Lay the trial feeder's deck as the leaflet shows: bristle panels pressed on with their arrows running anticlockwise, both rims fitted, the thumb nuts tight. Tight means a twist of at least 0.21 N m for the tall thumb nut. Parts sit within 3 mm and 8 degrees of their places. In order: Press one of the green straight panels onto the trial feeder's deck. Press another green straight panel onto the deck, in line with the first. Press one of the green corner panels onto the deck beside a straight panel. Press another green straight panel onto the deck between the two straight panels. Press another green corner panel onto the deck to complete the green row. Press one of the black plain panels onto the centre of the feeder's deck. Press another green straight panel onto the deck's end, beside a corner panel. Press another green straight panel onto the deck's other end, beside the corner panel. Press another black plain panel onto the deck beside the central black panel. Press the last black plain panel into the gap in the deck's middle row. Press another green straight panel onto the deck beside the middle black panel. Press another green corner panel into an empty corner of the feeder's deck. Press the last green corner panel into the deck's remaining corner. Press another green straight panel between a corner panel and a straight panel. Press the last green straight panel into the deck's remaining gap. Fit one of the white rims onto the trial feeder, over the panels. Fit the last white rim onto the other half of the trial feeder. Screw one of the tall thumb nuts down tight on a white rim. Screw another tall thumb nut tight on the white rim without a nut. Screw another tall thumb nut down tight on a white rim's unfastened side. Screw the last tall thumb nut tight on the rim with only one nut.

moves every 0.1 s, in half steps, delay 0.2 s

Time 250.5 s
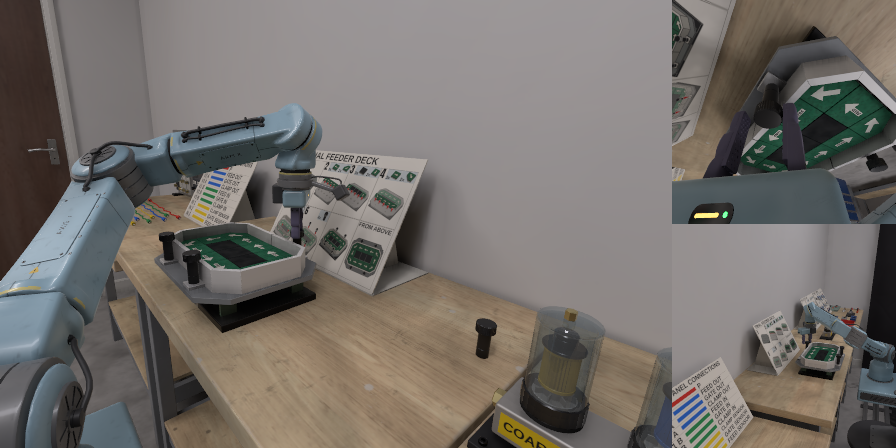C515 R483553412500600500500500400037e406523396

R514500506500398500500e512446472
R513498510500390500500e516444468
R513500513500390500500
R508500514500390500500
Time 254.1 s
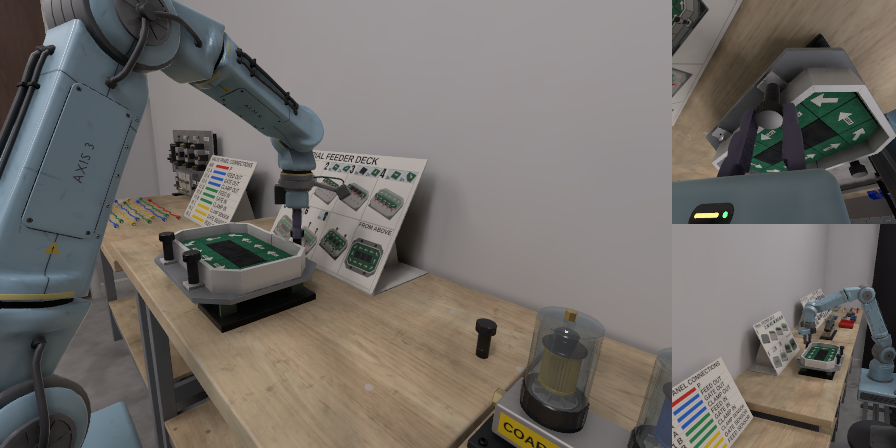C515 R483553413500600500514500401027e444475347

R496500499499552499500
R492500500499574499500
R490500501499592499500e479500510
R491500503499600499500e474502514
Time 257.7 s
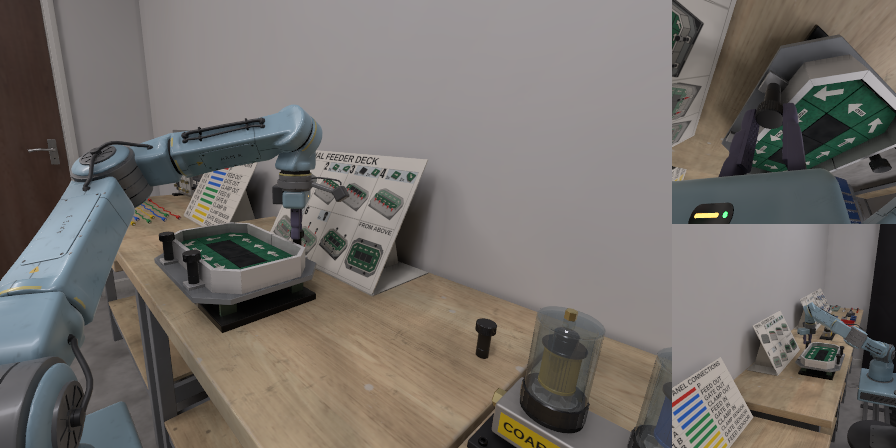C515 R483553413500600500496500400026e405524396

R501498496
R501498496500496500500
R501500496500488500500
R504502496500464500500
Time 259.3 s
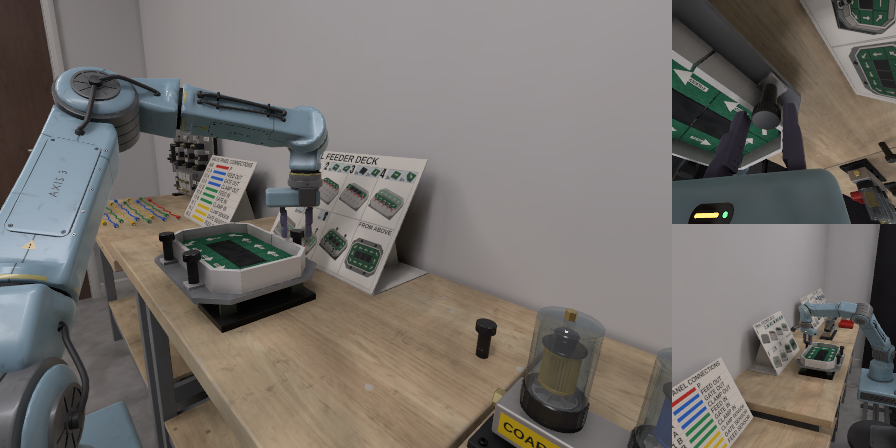C515 R487553418500600500592500539037e417493376

R489500508500390500500
R484500507500392500500
R484500504500394500500e522478468
R483500500500392500500e520480469
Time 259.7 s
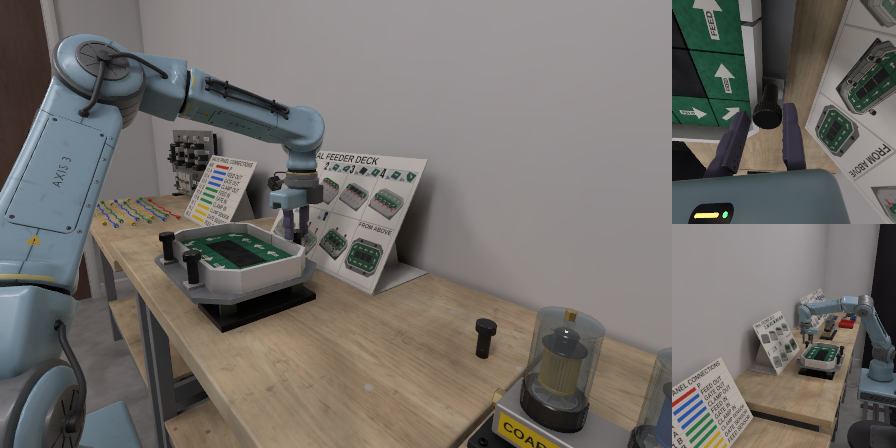C515 R484553420500600500532500595037e424486368

R483500497500390500500e522478468
R486498491501392501500e522478468
R487500490500394503500
R489500489500392500500
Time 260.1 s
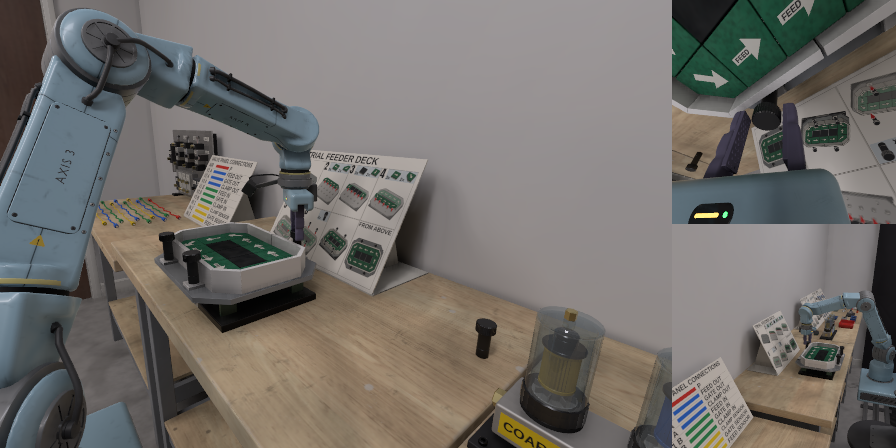C515 R481553420500600500460500592037e427482362

R492500486500392500500
R495500483500390500500
R499500484501392501500
R502500484501392501500e514490478
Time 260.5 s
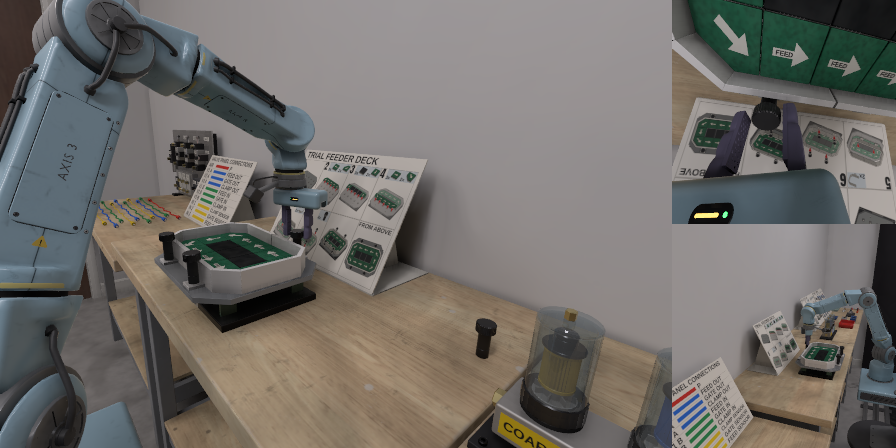C515 R479553418500600500406500533037e432478356

R504500485500394500500
R506500486500396500500
R510500487501398501500
R513500490501398501500
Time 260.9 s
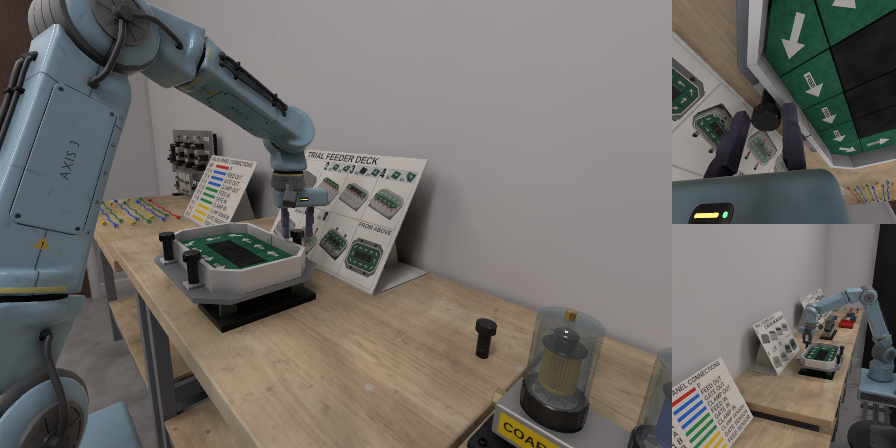C515 R479553414500600500412500453037e436476351

R514500492501398501500
R513500496501408501500
R513500499500422500500e510500499
R508500503500444500500
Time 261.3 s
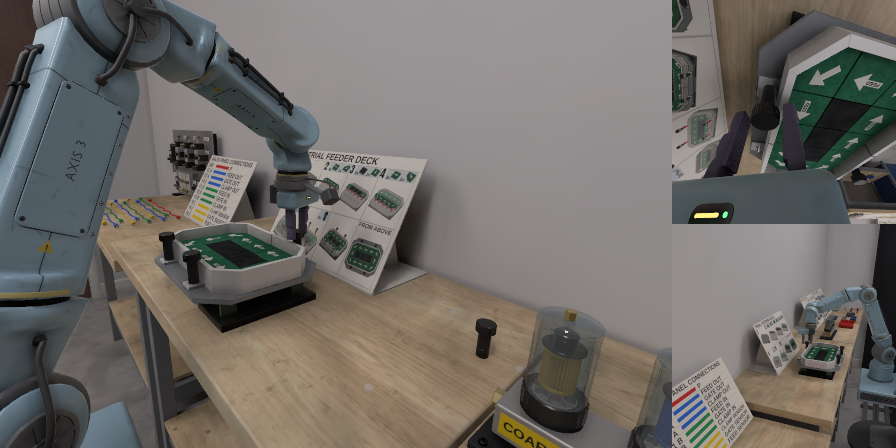C515 R482553412500600500471500404037e441475347

R503500506500472500463
R501500504500490500500
R499500504
R500500500500502500500
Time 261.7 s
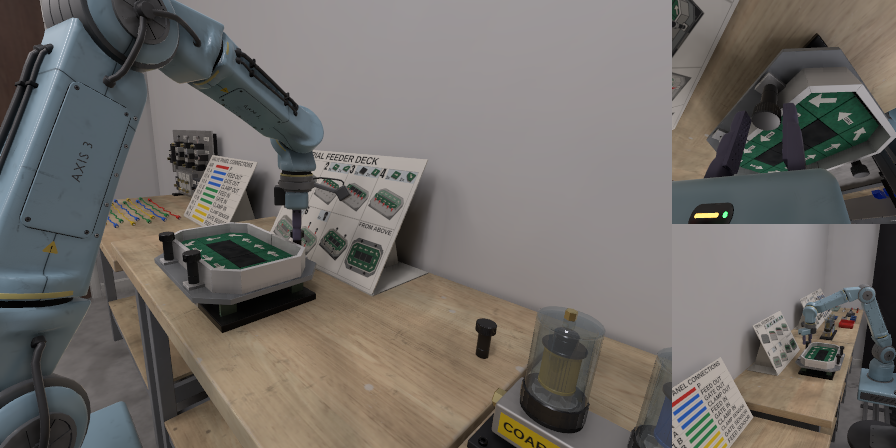C515 R483553413500600500513500401034e443475347

R499500499500508500500
R497500497500526500500
R494500497500552500500
R493500498500576500500
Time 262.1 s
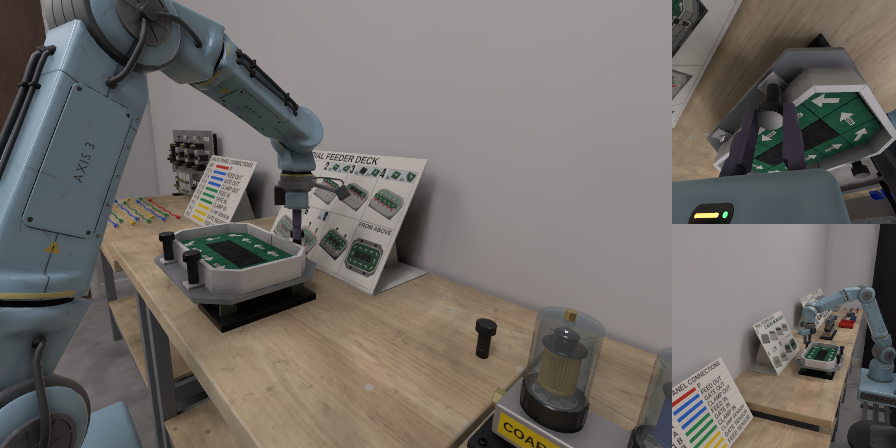C515 R483553413500600500512500401026e443475348

R490500501500592500500
R490500501499602499500
R490500504499606499500e474504514
R491500506499608499500
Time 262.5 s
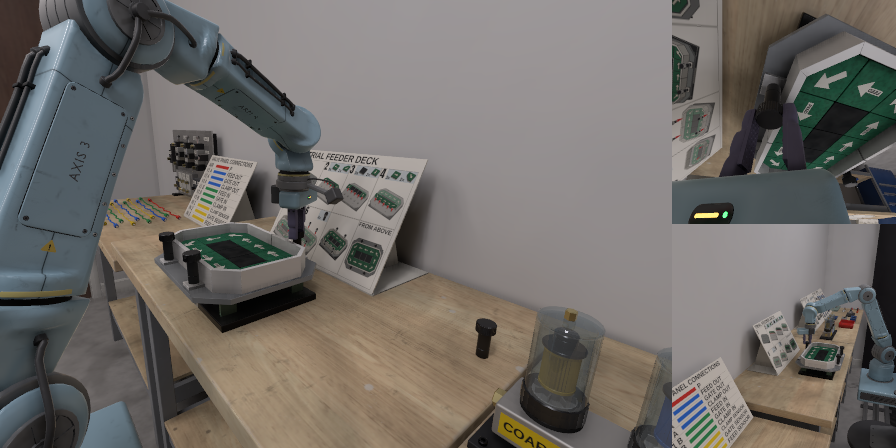C515 R482553414500600500462500408026e441475348

R494500508499608499500
R497500508497610500500
R498500510497610500500
R500500508497612500500e476512527
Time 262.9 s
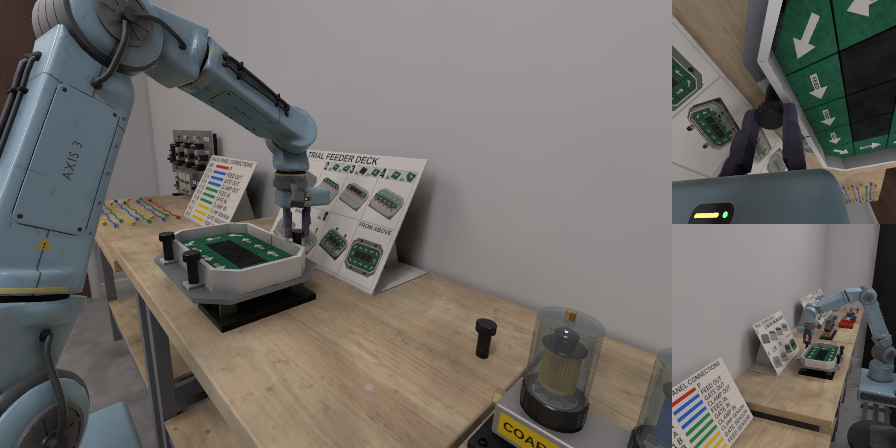C515 R480553416500600501407500462026e436476351

R503500509497612500500
R504500507497610500500
R507500507497610500500
R508500506497614500500e473520535
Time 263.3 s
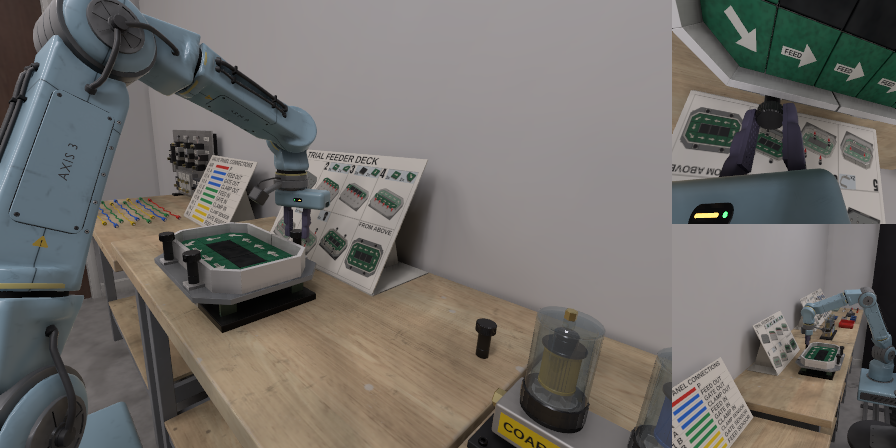C515 R480553418500600501410499544026e432479356

R511500503497614500500e471522536
R511500500497612500500e473524535
R511500497497610500500e473526535
R510500496497610500500e471528536
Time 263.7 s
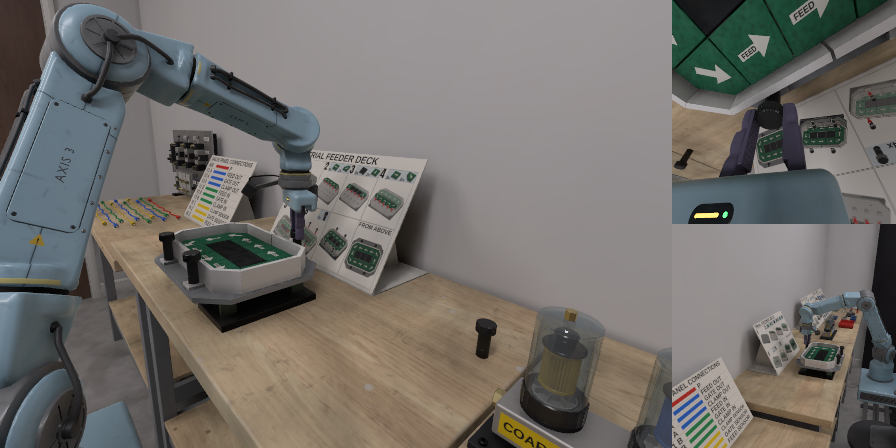C515 R482554420500600501473499596026e427482363

R510498493497610500500e471530536
R509498492497608500500e471532536
R507498490499610501500e470536538
R506498489500608500500
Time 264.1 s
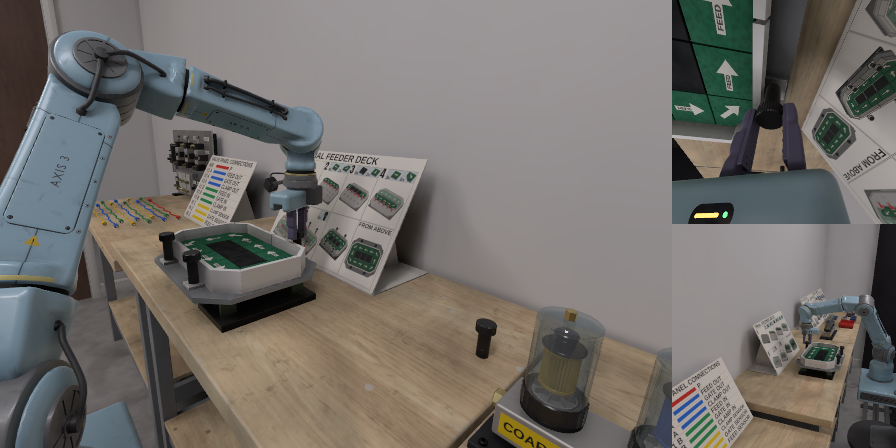C515 R485554419500600501553499585026e420488370

R503498489499610499500
R502498487497612500500
R499498487500608500500
R497498489500608500500
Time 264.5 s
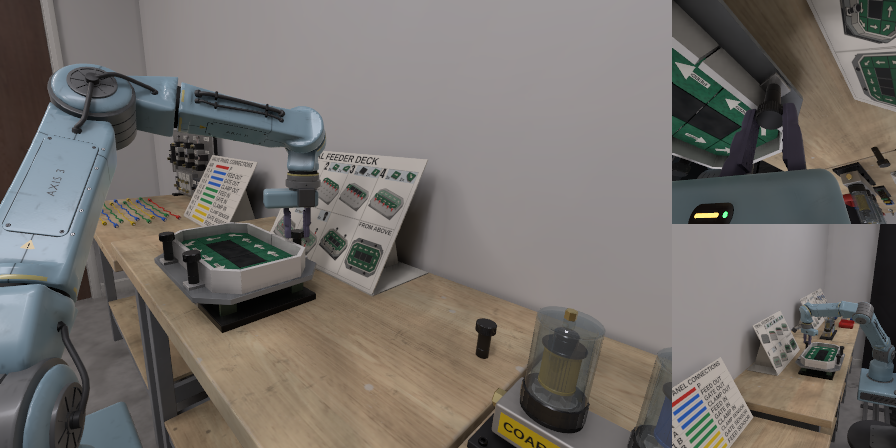C515 R486554417500600500599500516026e414497379

R495498489500610500500e477562545
R493498490499610499500
R490498493499608499500
R490498496499604499500
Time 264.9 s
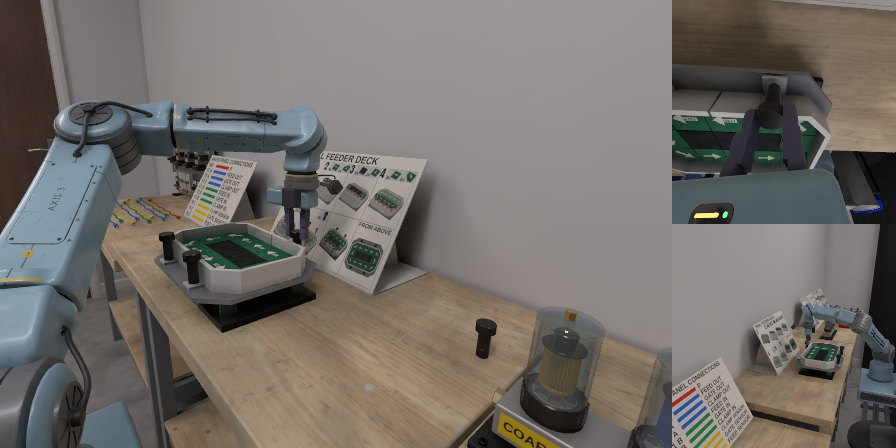C515 R485554414500600500578500437026e408509388

R492498497499590499500
R493498498499568499500
R497498500499534499500
hold
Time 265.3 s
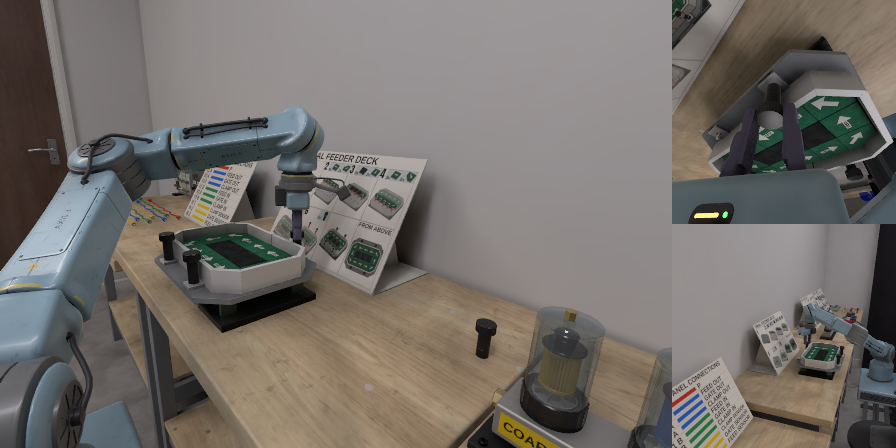C515 R483554413499600500512500401026e406521395

R501498499499500499500
hold
R501498499499500499511
R500498497
R501498496499498499500
